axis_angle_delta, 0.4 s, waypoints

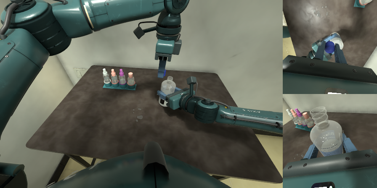R 506 -76 77, 79 50 -35, 54 -84 0, 63. L 464 -37 210, 0 1 -100, 99 -16 0, 27. Base. Head 5 45. Camera 110 7 442, 70 6 -71, 9 -100 0

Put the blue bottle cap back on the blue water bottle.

right position: 0.0 0.0 0.0; rotation: -0.03 0.11 0.99 0.5; gripper: 5.3
left position: 2.6 -3.5 -1.1; rotation: -0.02 -0.01 1.00 9.9; gripper: 0.0
base: 0.0 0.0 0.0
